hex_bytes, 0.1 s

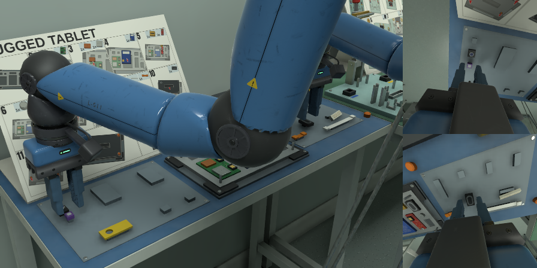R 260 445 1001, 0 100 0, 83 0 55, 32. L -225 445 623, 0 100 0, 78 0 63, 25. Base. Camera 487, 0 45 89, 100 0 0

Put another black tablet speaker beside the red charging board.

7F7802822800800800A99800800800800800800BC6800800800
